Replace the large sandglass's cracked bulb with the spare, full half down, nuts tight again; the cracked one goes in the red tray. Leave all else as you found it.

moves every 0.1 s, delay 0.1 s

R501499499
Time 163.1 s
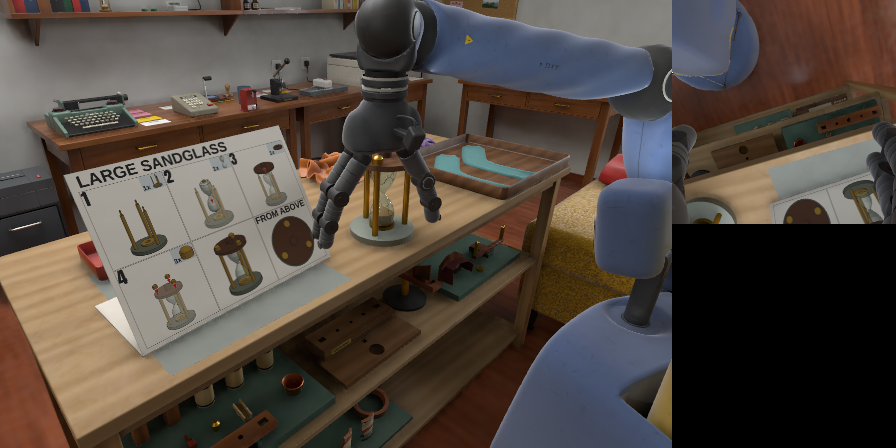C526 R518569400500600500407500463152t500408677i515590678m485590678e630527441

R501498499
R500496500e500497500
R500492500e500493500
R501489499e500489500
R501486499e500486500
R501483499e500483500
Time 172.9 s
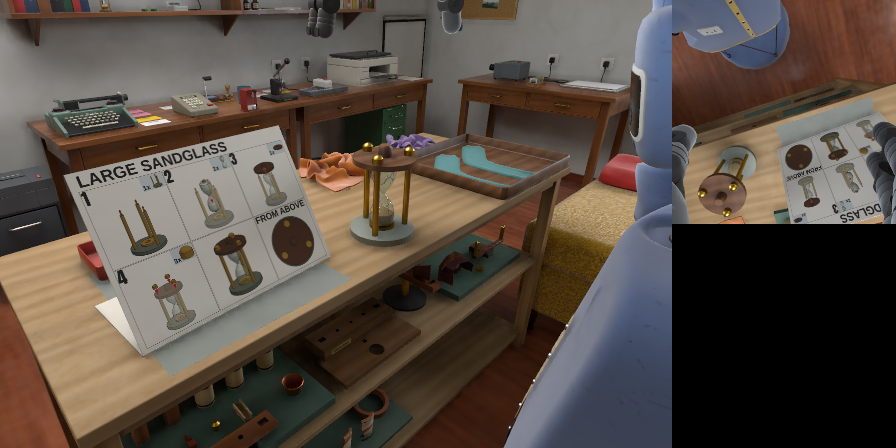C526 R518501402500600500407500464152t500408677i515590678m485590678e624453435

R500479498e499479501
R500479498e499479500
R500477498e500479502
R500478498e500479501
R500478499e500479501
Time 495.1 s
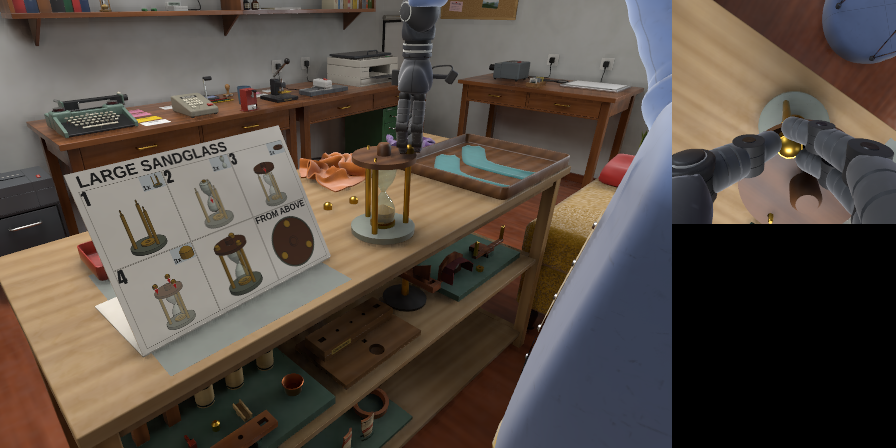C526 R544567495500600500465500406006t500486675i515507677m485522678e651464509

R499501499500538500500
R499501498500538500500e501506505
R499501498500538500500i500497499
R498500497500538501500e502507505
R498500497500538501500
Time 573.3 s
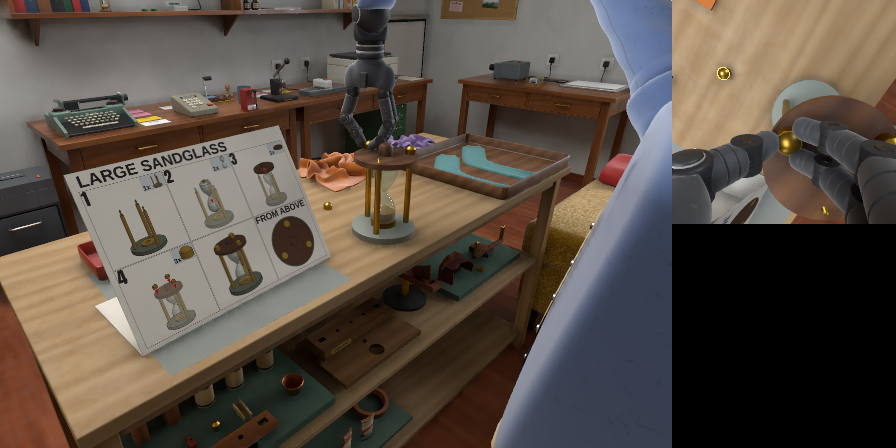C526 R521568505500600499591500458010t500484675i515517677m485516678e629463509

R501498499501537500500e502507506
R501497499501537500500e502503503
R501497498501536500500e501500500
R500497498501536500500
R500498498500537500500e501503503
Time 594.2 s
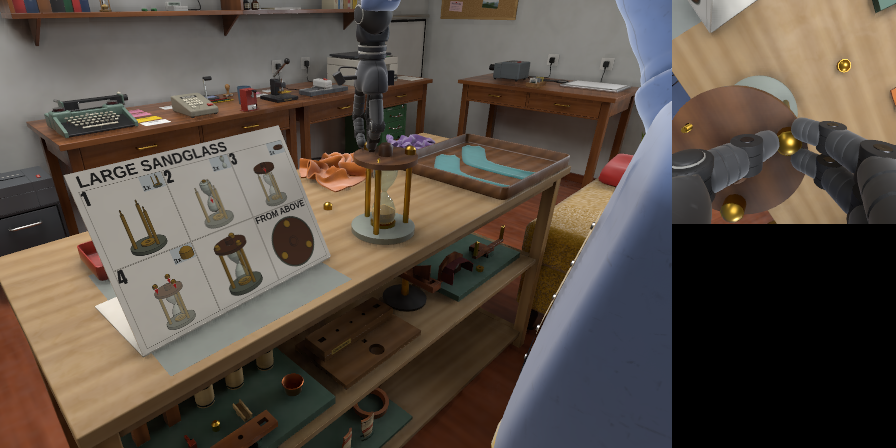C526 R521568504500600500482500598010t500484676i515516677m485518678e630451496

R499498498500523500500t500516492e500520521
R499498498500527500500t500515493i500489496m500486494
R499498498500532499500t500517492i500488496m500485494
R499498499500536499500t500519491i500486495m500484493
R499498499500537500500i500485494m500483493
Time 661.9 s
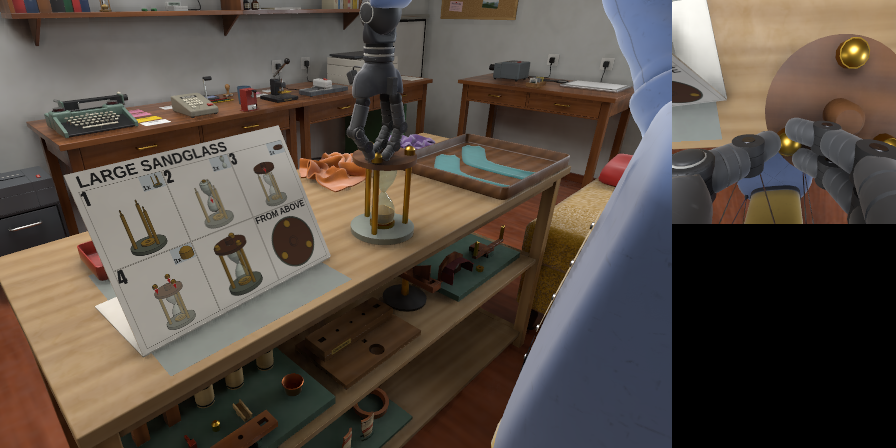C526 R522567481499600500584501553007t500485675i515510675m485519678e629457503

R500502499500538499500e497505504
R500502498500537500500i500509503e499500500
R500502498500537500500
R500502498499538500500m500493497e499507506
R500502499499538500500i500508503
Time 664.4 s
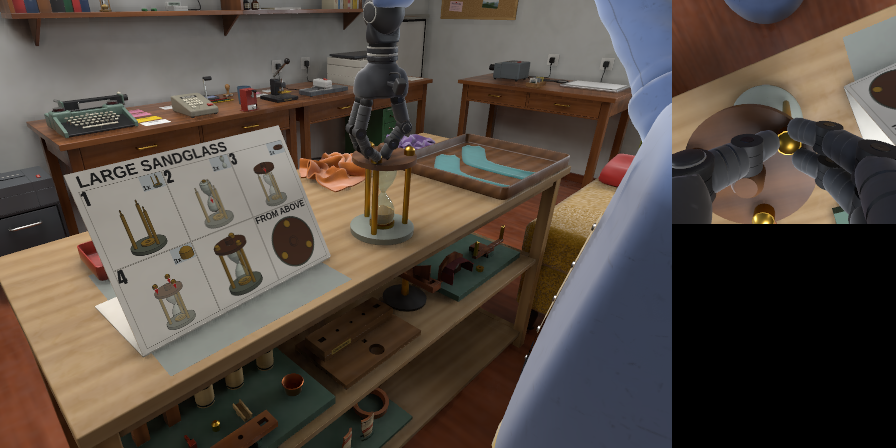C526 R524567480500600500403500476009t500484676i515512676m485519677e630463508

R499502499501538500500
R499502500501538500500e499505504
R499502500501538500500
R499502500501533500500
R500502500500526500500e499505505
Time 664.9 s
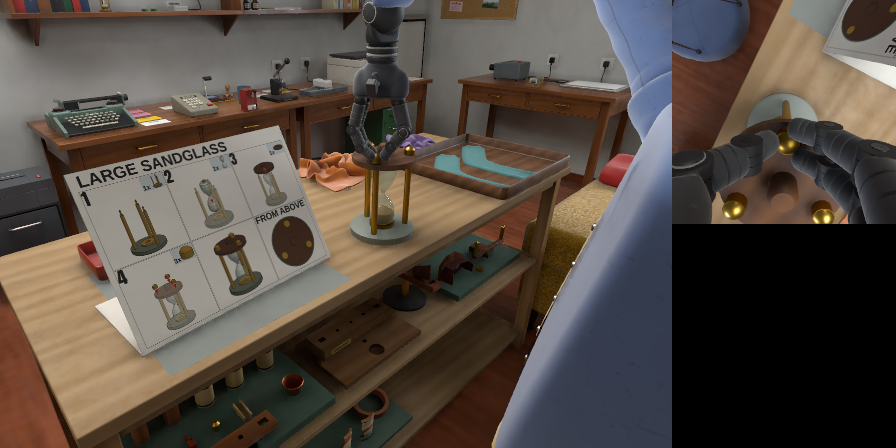C526 R524567479500600500410500543009t500484676i515512676m485518677e629463508

R500502500500516500500
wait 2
Rt500503499m500496499
Rt500502499i500503501m500498499
Rt500499500i500501500m500501500
Rt500498500i500502500m500502500
Rt500497500i500504500m500503500
Rt500496500i500506501m500504500
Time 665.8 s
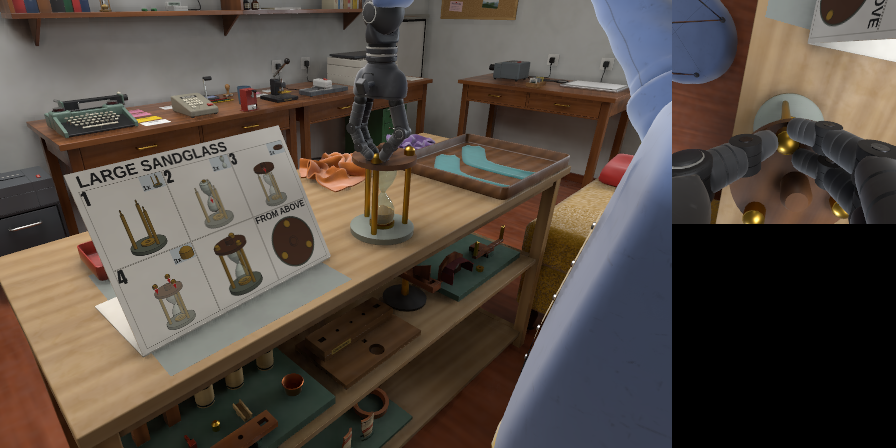C526 R524567479500600499419500559010t500483676i515512675m485519677e629464509

Rm500504500
Rt500497500i500506502m500502500
Rt500499500i500506502m500499500
Ri500506502m500498500
Ri500505502
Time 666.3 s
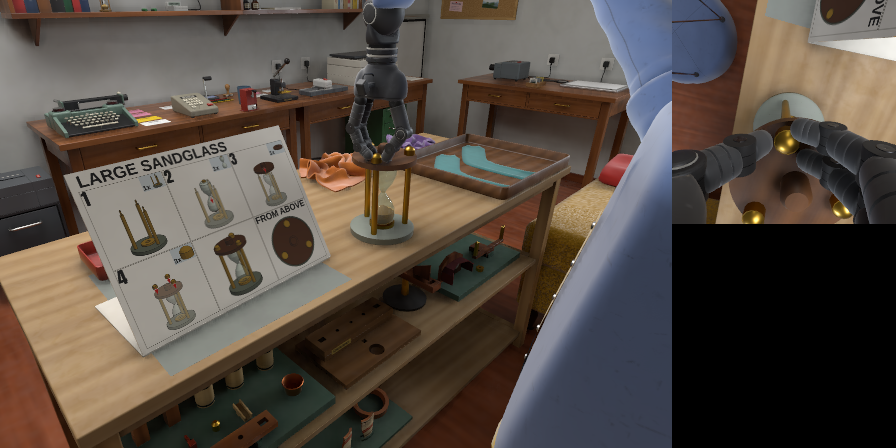C526 R524567480500600500419500559019t500478676i515516675m485523677e629464509

R500497499
R500493499e502493493
R500491499500494500500t500499500i500499500
R500490498501483500500i500501500m500501500e503492493
R500494499500471500500t500498501m500502501
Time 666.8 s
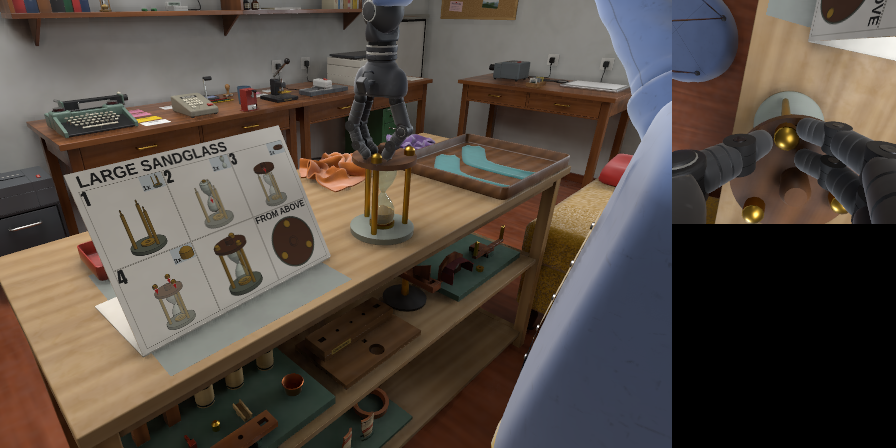C526 R524566480500600500417500556020t500478676i515520677m485521677e630461507

R500498500500460500500i500502501e503494495
R500499500500454500500i500502501
R500498499501453500500t500499500e502493494
R500499500500453500500
R500499500500452500500e502494494
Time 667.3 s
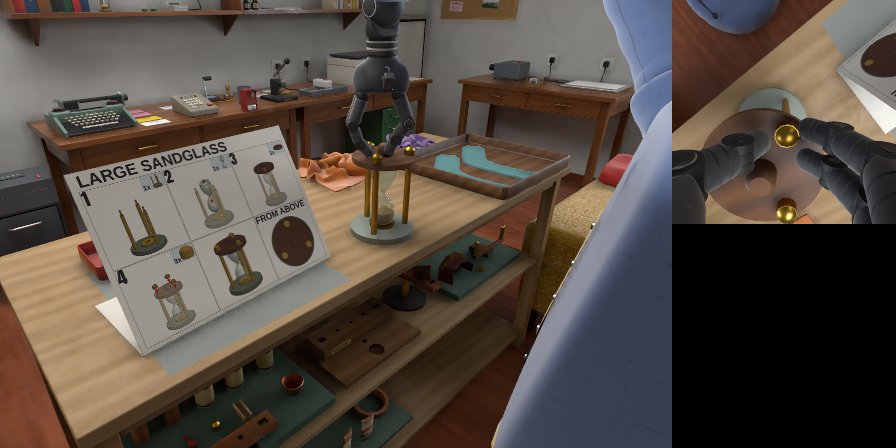C526 R524565480500600500401500488024t500476677i515522678m485523678e631457503

R500499500500451500500
R499498499501450500500e501493492
R499499499500450500500e501493492
R499499499500451500500
R499498499500451500500e500493493
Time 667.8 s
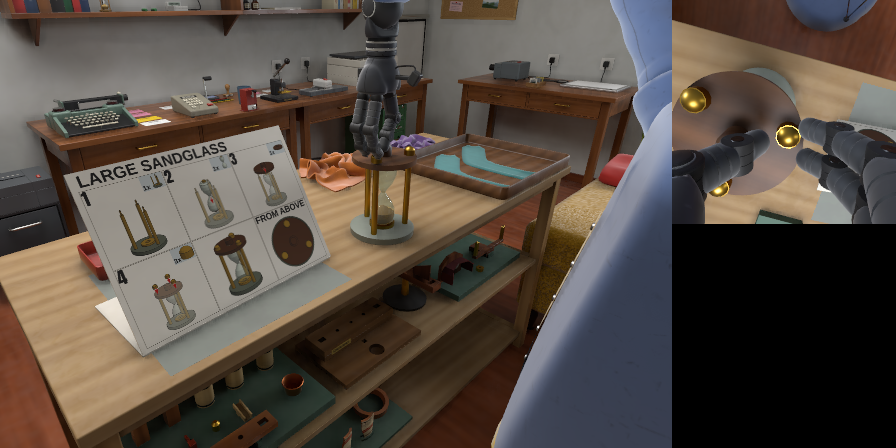C526 R524565481500600500449500414025t500475676i515522678m485523678e631453499

R499499499500450500500
R498498498500451501500e500492492
R498498499500451501500
R498498498501451500500e499492490
R499500498501450500500
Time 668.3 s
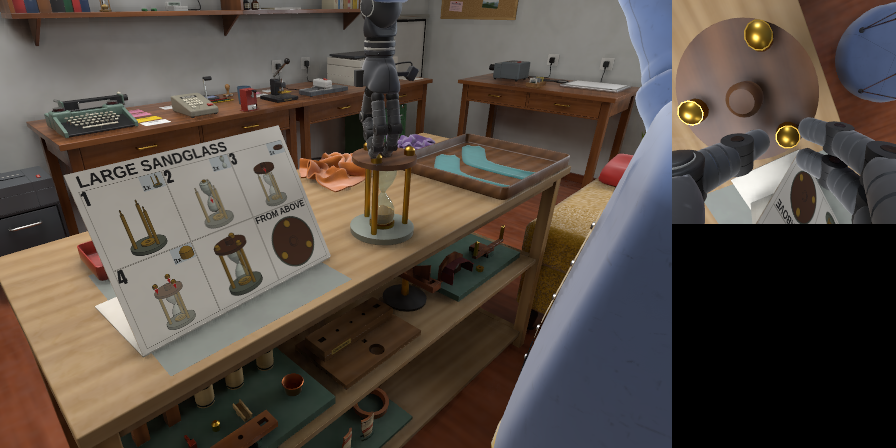C526 R523564481500600500538500407025t500475676i515522678m485523678e631449494

R499499497500450500500e500492490
R500498497500451500500
R500499497500451500500e500491490
R499499497500451501500
R500498497500451501500e501492490
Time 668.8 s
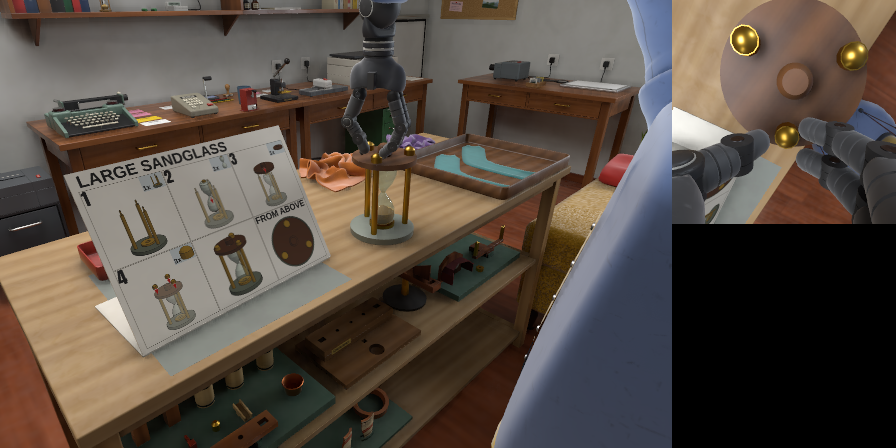C526 R523565481500600500597500474025t500475676i515522678m485523678e630444488

R501498497500450500500
R501498497500450500500e500492488
R501499497500451500500
R501499498500451500500e500492488
R501499498500451501500
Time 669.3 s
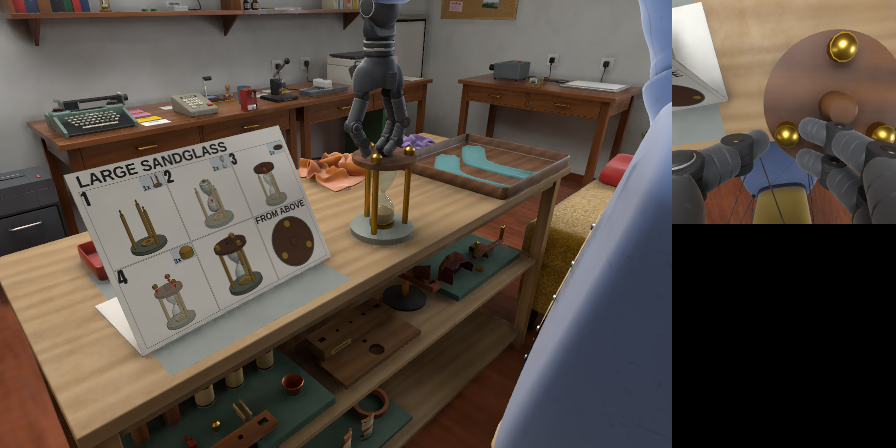C526 R523565480500600500579500561025t500475676i515522678m485523678e630439481

R501499498500451500500e500492488
R502499498500450500500
R501498498500450500500e499492487
R502499498500452500500
R501499498500461500500e501502504
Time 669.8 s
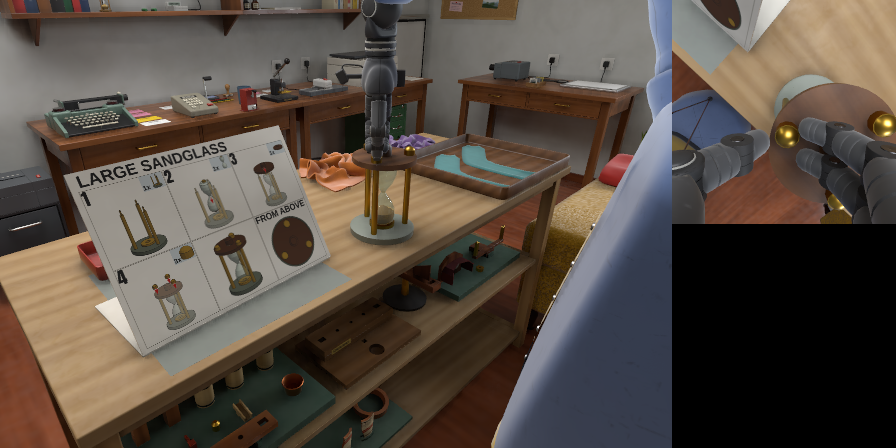C526 R523564480500600500499500600025t500475676i515522678m485523678e630434474

R501499499500472501500e504511520
R501502500500484500500e503514523
R501505499e499512519
R499505498e498511515
R499504498e499510515
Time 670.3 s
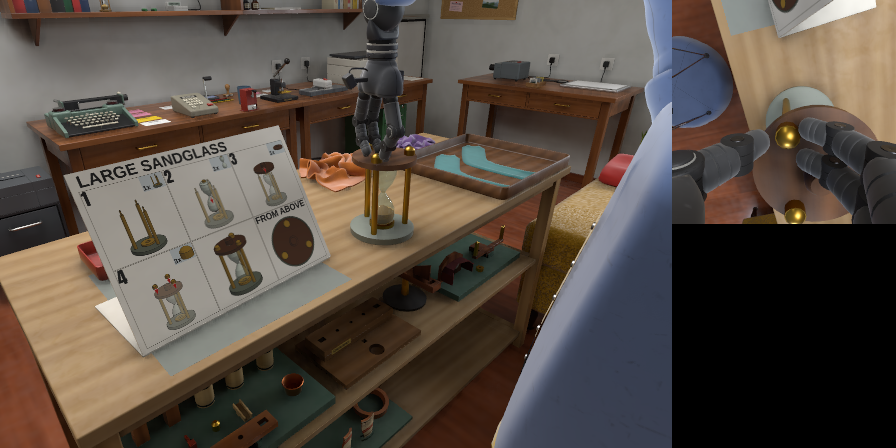C526 R524566480500600500455501589025t500475676i515522678m485523678e631438480

R500503498e499510515
R500502499
Re500506509
hold
hold
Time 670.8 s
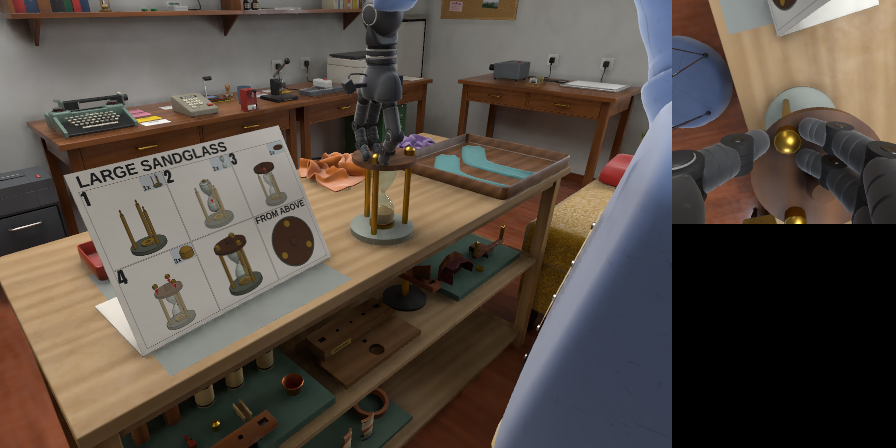C526 R524568480501600500455501589025t500475676i515522678m485523678e630442485

hold
Rt500504500i500496500m500496500
Rt500505500i500495500
Ri500495500m500495500
Rt500505500i500495500m500495500
Rt500501500i500499500m500501500
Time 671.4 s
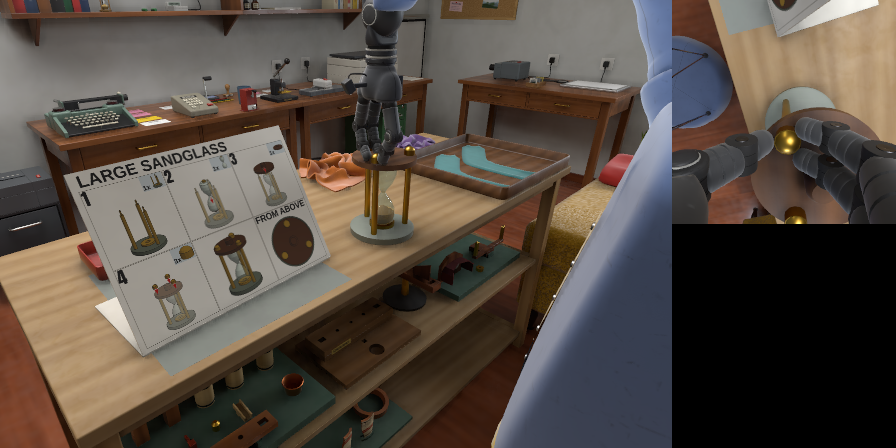C526 R524568480500600500455500589017t500480676i515519678m485519678e630442486

Rt500508497i500493498m500495498
Rt500515493i500488495m500489495
Rt500517492i500486494m500487495
Rt500516493i500485494m500488496
hold
Ri500486495
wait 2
R500499498500504500500e500505507
R499499497500508500500e500510513
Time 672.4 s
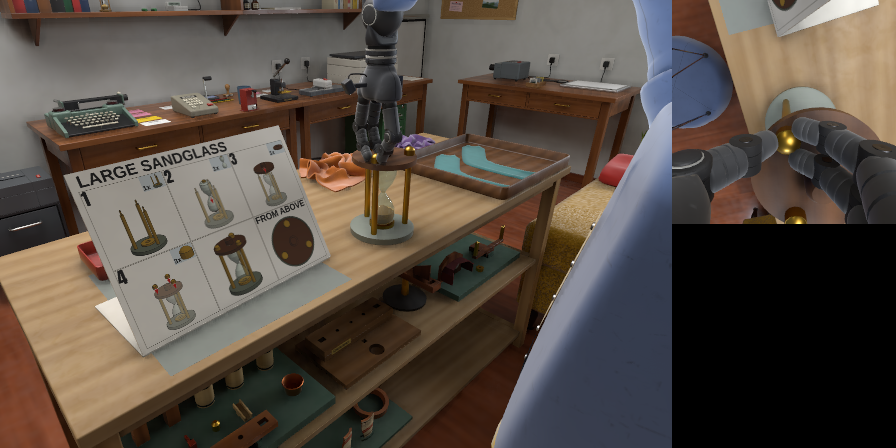C526 R524568480501600500455501589010t500483675i515516678m485515677e630442486

R499499498500513500500e500515520
R499499498500517500500t500517493i500485494m500487495e500520525
R499499498500522500500t500519491i500483493m500485494e499526530
R499498498500526500500t500520491e498529532
R499499498500531500500t500519491
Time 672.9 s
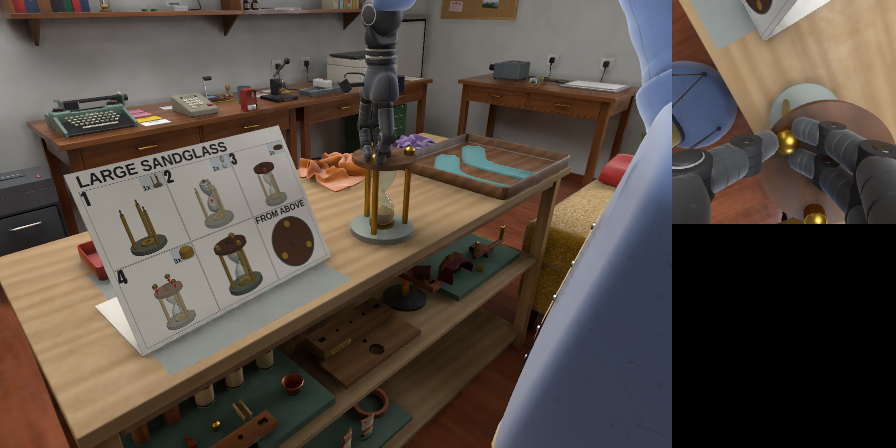C526 R523568480500600500480500598010t500484675i515516678m485516677e630450496

R499500498500536500500t500518492
R499500498500537500500
R499500498500537500500t500516493i500485494m500486494
R499500498500537500500
R499499498500538500500e498506506
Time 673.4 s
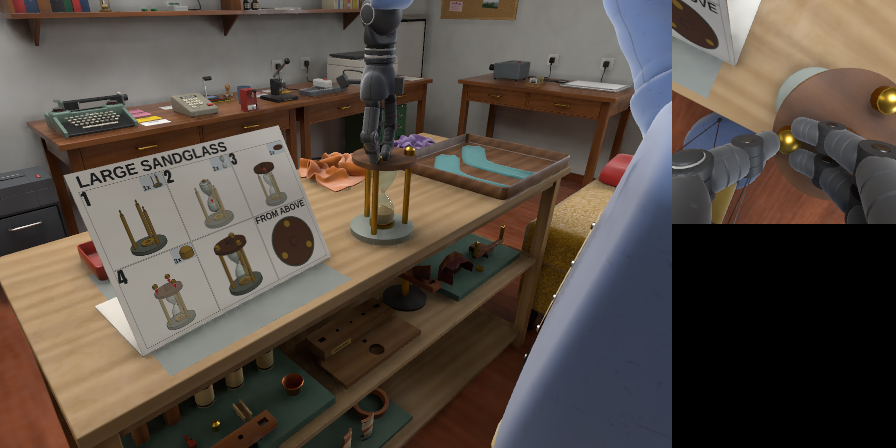C526 R523568480500600500542500591009t500485675i515516678m485516677e629457503

R499499498500538500500t500515494e499499499
R500500498500537500500
R500500498500537500500e499504503
R499500499500537500500t500514494i500486494m500487495
R500500498500537500500
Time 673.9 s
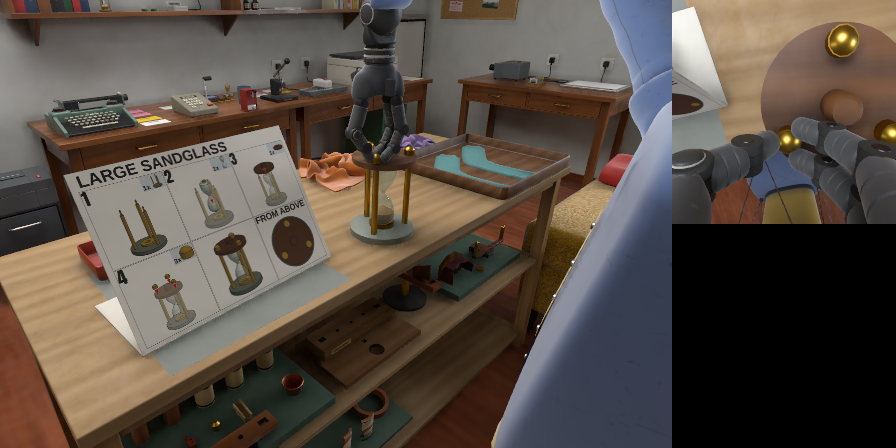C526 R522568480499600500591501542009t500485675i515516678m485516677e629458504

R500500499500537500500t500513494m500488495e499508507
R500500499500537499500
R500500498500538499500
R500500498500537500500e499507506
R500500499500537500500
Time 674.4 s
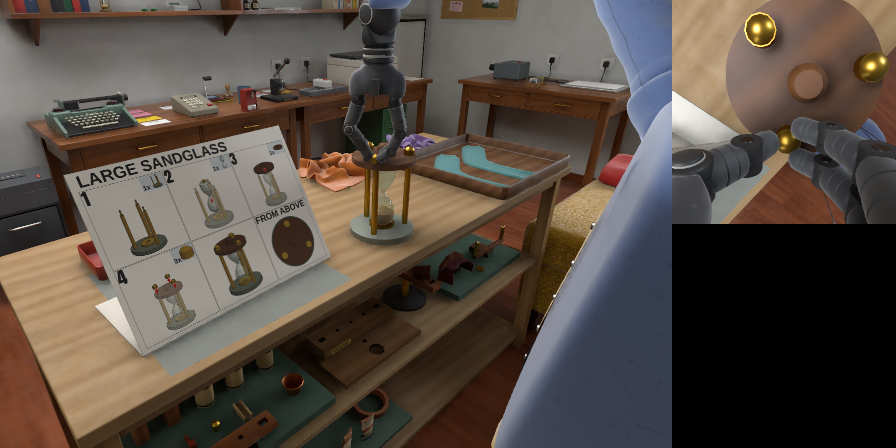C526 R522568480500600500597500475009t500484675i515515678m485515677e628462507

R500500498500537500500t500515494m500487495e501498499
R500500498500537500500e502492493
R500500498500537500500
R500500498499538500500e501505504
R500500499499538500500t500514494i500488495m500490496
